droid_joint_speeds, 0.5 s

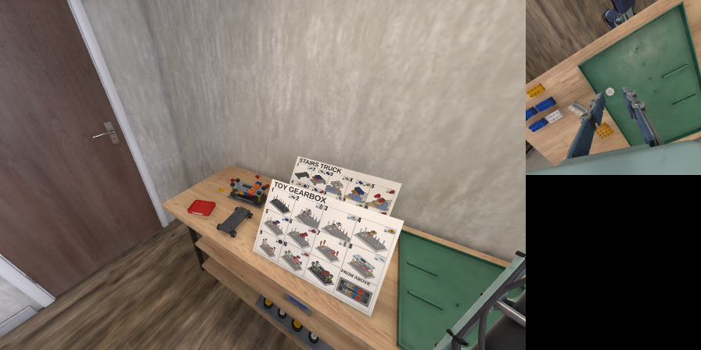R joints 34 26 -39 96 18 64 -43, 251 -438 152, 0 1 -100, 56 83 1, 40. Torso joints 230. Base. Head 14 31. Camera 8 156 630, 83 20 -52, 23 -97 0

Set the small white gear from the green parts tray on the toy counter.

[0.05, 0.07, 0.02, -0.06, 0.03, 0.01, -0.02, 0.71, 0.000, 0.000, 0.000, 0.000, 0.00, 0.00]
